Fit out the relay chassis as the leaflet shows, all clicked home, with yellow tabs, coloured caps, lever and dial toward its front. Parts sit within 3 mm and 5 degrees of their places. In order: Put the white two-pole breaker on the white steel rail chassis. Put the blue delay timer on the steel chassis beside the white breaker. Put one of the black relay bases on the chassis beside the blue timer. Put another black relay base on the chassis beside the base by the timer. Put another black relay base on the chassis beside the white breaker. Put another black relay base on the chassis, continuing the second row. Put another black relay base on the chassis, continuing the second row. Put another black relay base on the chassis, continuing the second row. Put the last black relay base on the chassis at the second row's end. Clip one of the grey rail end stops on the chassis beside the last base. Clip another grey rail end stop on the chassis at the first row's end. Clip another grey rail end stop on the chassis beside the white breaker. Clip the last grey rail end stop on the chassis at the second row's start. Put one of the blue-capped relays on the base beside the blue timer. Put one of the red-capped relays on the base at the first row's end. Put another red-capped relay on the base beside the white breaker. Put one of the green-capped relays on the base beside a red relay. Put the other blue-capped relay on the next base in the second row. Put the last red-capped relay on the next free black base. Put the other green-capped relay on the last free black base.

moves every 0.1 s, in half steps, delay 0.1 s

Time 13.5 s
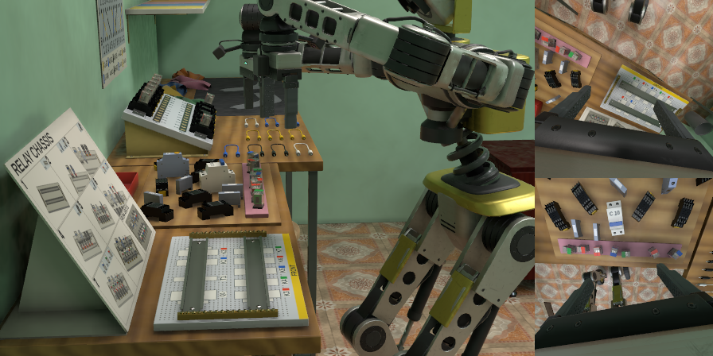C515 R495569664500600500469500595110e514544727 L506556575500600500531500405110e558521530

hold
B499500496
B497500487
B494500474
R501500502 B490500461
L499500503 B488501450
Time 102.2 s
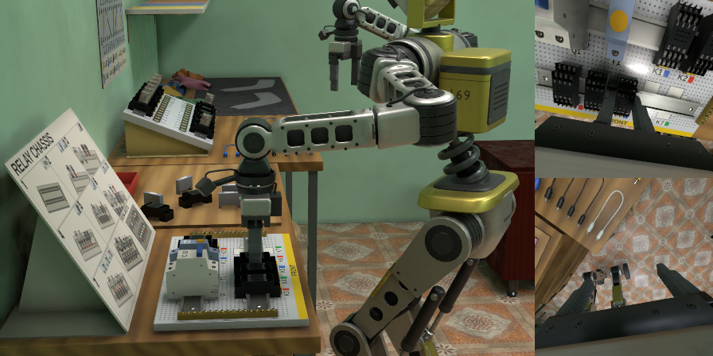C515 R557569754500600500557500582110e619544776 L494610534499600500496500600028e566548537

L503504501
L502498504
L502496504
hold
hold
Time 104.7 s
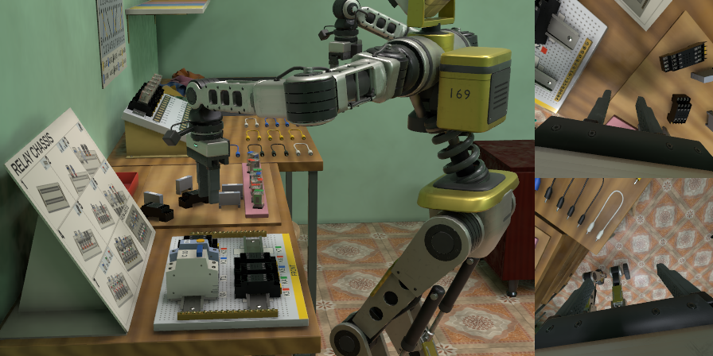C515 R557569754500600500557500582110e619543776 L469602604501600500453501588044e518541548

L466504612501480502500
L474508597501482502500
L480510574501486502500
L484512551503490501500
L491510530502494499500
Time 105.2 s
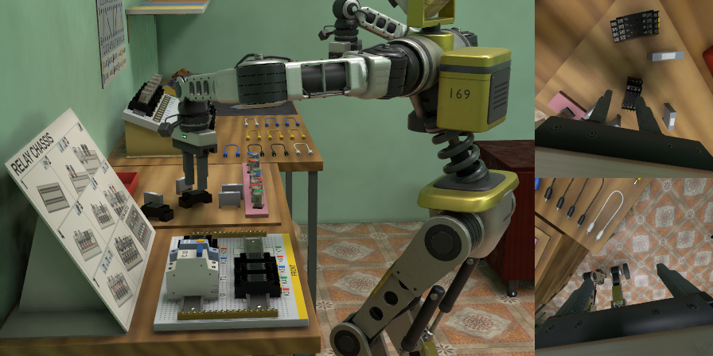C515 R557569754500600500557500582110e619543776 L460604630500600500438500579041e498537568

L495506516500496500500
hold
hold
hold
hold
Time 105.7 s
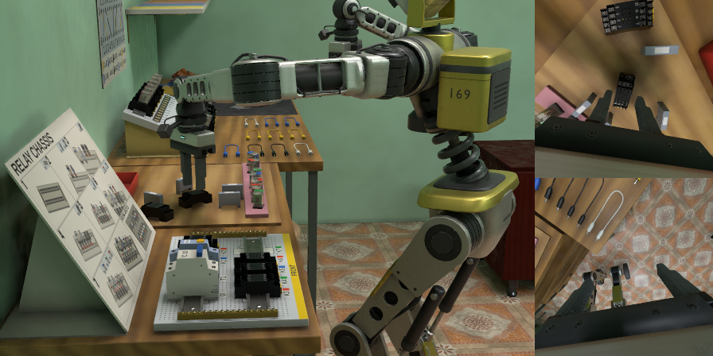C515 R557569754500600500557500582110e619543776 L459605634500600500436500577041e495538572

hold
L502506499
L503516501
L503526501
L502528499
L501522497
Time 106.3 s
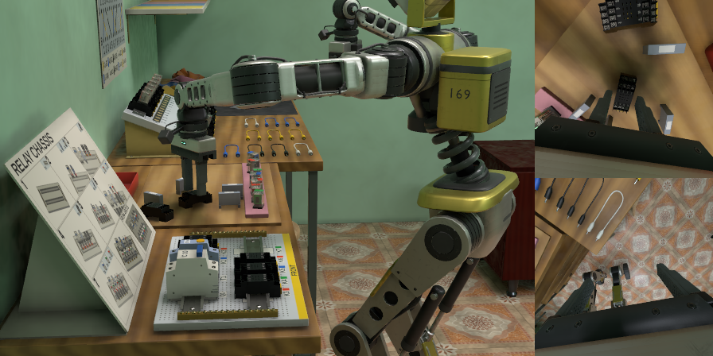C515 R557569754500600500557500582110e619543776 L460609634500600500436500577041e495538573

L501514497
hold
hold
L500500500500500500460
hold
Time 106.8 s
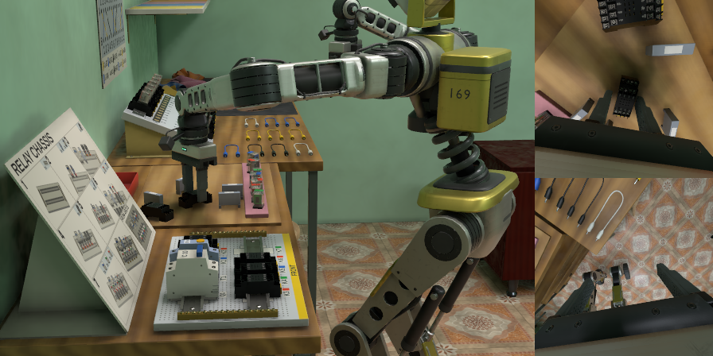C515 R557569754500600500557500582110e619543776 L460612633500600500436500577033e495539573

hold
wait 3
L500490500
L499478498
L503458494
L508444485500502500500
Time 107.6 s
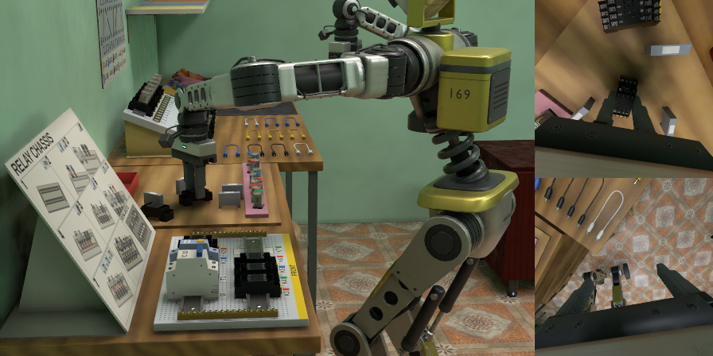C515 R557569754500600500557500582110e619543776 L460610633500600500436500577028e495539572

L516448465500508500500
L523462443500512500500
L532478418500516500500
L541488400500522500500
L546496388500524500500
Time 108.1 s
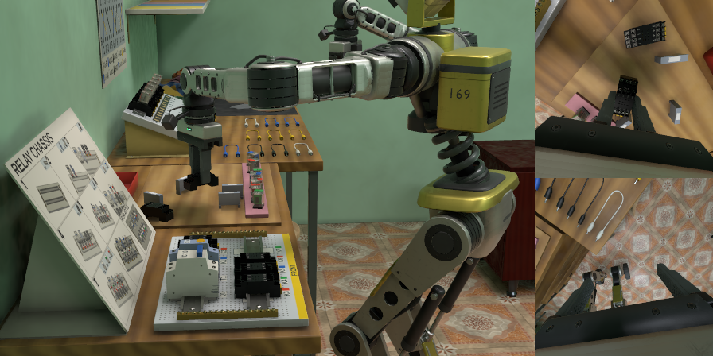C515 R557569754500600500557500582110e619543776 L465598621499600500443499582028e504538560

L548500383498524501500e604526426
L545500382498526501500e608536435
L542498381499526503500
L542498381499526503500
L544498380497526504500
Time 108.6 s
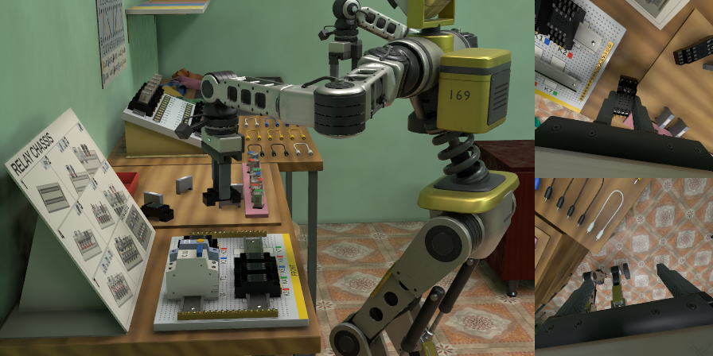C515 R557569754500600500557500582110e619544776 L478597589497600501464498593028e533545541

L548500383497524504500e612518482
L548500388497524504500e604514491
L540500398497522504500e585510499
L530502410497518504500e569506503
L521506431497514504500e549502504
